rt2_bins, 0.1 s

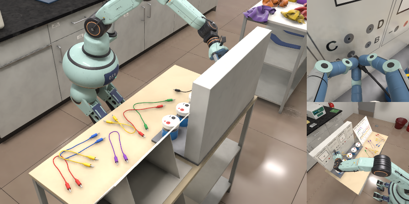R 721 -57 219, 67 -62 -40, -74 -48 -47, 5, tips 0 -8 143, 11 3 145, -12 3 145. Base. Camera 1003 -1303 984, -37 70 -61, 88 48 2

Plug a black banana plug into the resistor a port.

0 128 128 128 128 128 128 255 128 128 128 128 128 128 128 128 128 128 128 128
